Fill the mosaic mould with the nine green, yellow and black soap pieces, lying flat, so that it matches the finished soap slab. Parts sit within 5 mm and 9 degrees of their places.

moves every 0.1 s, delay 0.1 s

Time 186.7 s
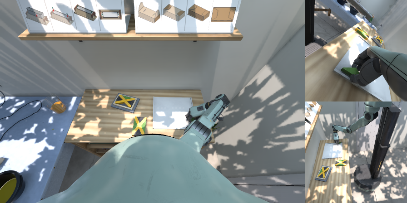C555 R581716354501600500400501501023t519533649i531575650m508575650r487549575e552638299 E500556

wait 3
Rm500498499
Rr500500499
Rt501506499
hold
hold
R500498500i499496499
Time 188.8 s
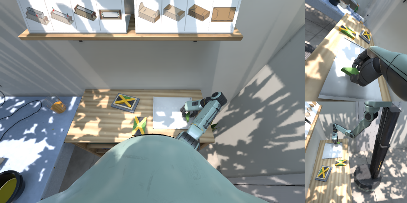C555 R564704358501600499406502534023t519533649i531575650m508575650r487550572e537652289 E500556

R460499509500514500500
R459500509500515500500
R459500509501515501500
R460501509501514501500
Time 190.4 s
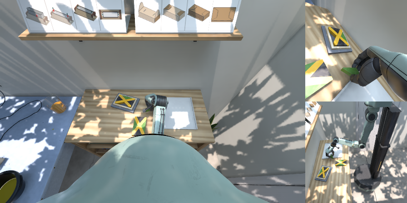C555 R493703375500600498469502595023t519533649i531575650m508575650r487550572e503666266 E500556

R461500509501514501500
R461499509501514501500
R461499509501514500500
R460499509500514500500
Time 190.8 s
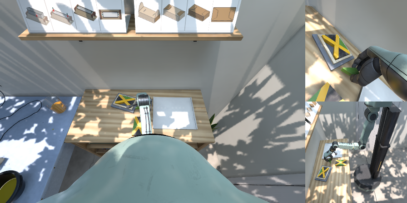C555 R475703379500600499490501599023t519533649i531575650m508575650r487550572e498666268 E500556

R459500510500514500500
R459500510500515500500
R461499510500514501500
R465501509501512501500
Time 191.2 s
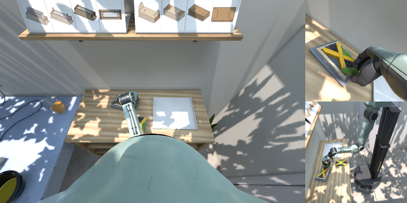C555 R457703384499600498512502599023t519533649i531575650m508575650r487550572e490663276 E500556

R471503508501510500500
R477504507500508500500
R480505507500507500500
R482505506500506500500
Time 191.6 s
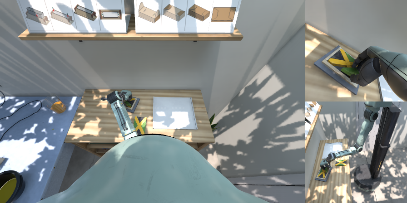C555 R446705387499600499526501597023t519533649i531575650m508575650r487550572e483660283 E500556

R485504506500505500500
R489503504500503500500
R493502503500502501500
hold
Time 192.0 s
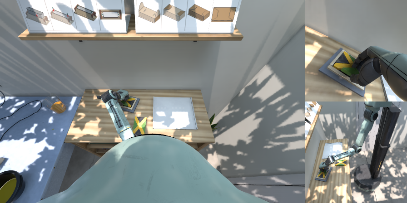C555 R441707389499600499531502595023t519533649i531575650m508575650r487550572e479658286 E500556

hold
hold
R499501500
R499502500500501500500
R499502500
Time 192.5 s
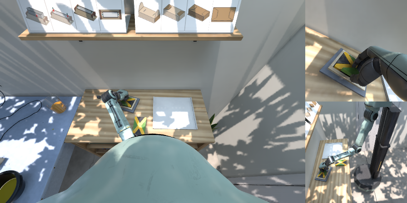C555 R440707389499600499532502595023t519533649i531575650m508575650r487550572e479658286 E500556

R498503500
R499504500
R500504500
R500504500
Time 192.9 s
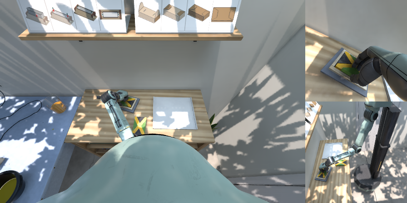C555 R440709389499600499532502595023t519533649i531575650m508575650r487550572e479658286 E500556

R500503500
R501502501
hold
R501500502
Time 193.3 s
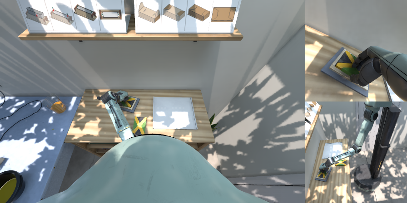C555 R440710390499600499532502595023t519533649i531575650m508575650r487550572e479658286 E500556

hold
R500499501
hold
hold
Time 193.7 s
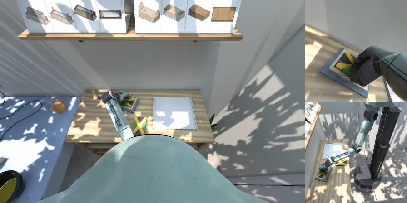C555 R440710390499600499532502595023t519533649i531575650m508575650r487550572e479657287 E500556

hold
R501500501500501500500
R501501501
R501501501500501500500
hold
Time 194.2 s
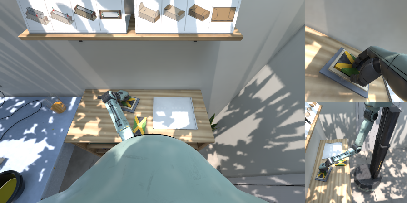C555 R441710391499600499533502594023t519533649i531575650m508575650r487550572e478657287 E500556

R500499500
hold
Rt500505499i500497499
R500500500t500502500i500499500m500499500
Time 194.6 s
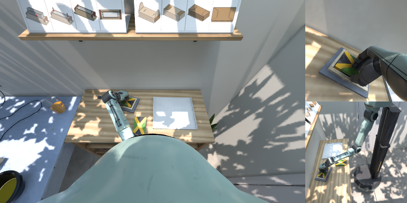C555 R441710391499600499534502594023t519533649i531575650m508575650r487550572e478657287 E500556

Rt500499500i500501500m500501500
hold
Rt500499500i500501500m500501500
Rt500499500i500501500m500502500
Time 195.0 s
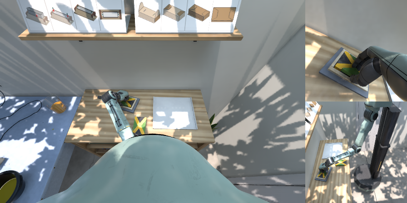C555 R441710391499600499534502594026t519532649i531576650m508577650r487550572e478657287 E500556

Rt500497500i500503500m500503500
Rt500494500i500508500m500507500r500499502
Rt500493500i500510500m500509500r500499505
Rt500496500m500507500r500499506
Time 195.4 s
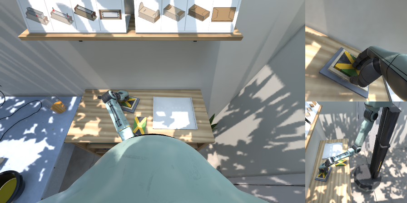C555 R440710391499600499534502594037t519526649i531583650m508583650r487549574e478657287 E500556

Rr500500505
Ri500501500r500500503
Rt501501500r500500502
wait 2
R500497500t500497500i500502500m500503500
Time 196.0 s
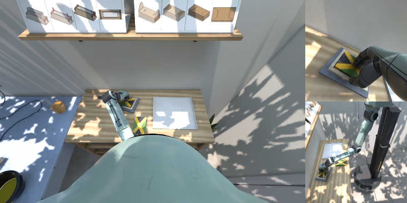C555 R440710391499600499534502594042t520526649i531587650m508587650r487549579e478657287 E500556

R500493500t500494500i500506500m500506500
R501488500t500491500i500509500m500509500
R503486499500499500500t500489500i500511500m500510500
R514487494500498500500t500488500i500511500m500511500
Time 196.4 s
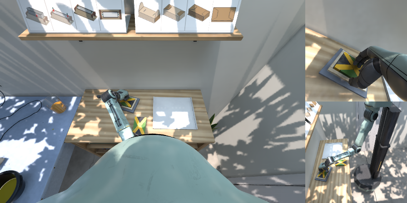C555 R441706391499600499533502594056t519519649i531594650m508594650r487549579e479657287 E500556

R526489488500497500500t500490500i500509500m500509500
R532489486500496500500
R533489486500496500500
R532490486500496500500
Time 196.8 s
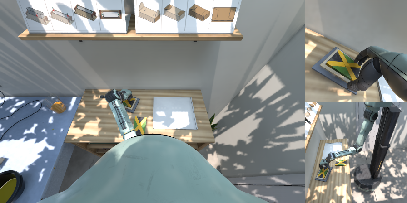C555 R452701386499600499529501596077t519508649i531604650m508604650r487549579e486662279 E500556

R531490487499497499500
R528491489499497499500
R524492490500497500500
R519494492500498500500
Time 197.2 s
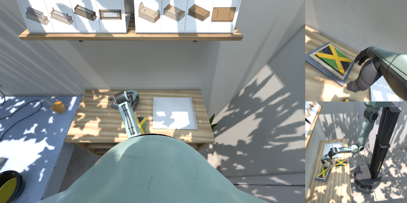C555 R465697380499600499523501597078t519507649i531605650m508604650r487549579e493665272 E500556

R512496495
R506498498
hold
hold
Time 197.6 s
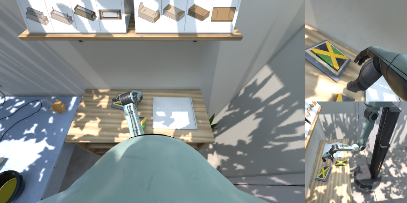C555 R470695378499600499522501598078t519507649i531605650m508604650r487549579e494665271 E500556

hold
R504496497500499500500t500497500i500503500m500503500
R510491494t500494500i500506500m500507500
R515486491t500491500i500509500m500510500
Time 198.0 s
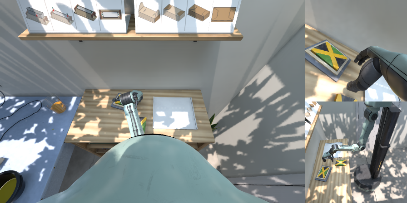C555 R471694377499600499521501598081t519506649i531606650m508606650r487549579e495665270 E500556

R519481489t500489500i500511500m500511500
R522480488t500489500i500511500m500511500
R521480489t500489499m500511500
R519482490i500506499m500508500
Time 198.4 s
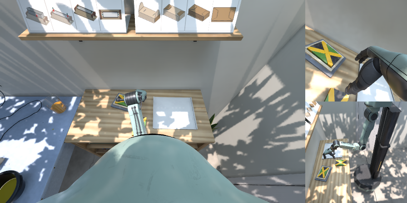C555 R479686372499600499521501598108t519493649i531621651m508619650r487549579e497666267 E500556

R516484491t500495499i500504499
R512488493
R509492496
R505496498
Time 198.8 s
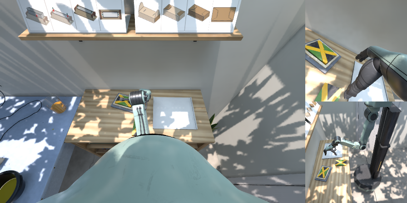C555 R486679369499600499521501598115t519487647i531624650m509625650r487549579e498666266 E500556

hold
hold
hold
hold
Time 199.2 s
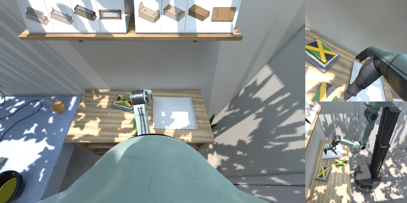C555 R487679368499600499521501598115t519487647i531624650m509625650r487549579e498666266 E500556

hold
hold
hold
hold
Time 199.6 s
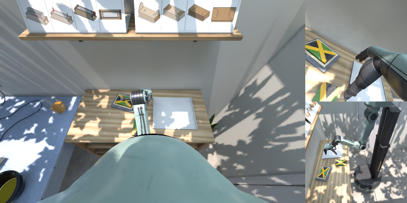C555 R487679369499600499521501598115t519487647i531624650m509625650r487549579e498666267 E500556

hold
hold
hold
hold
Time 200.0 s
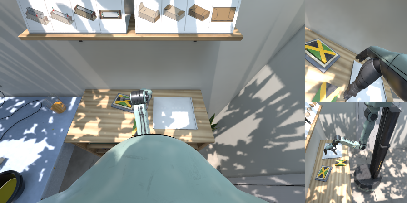C555 R487679369499600499521501598115t519487647i531624650m509625650r487549579e498666267 E500556

done
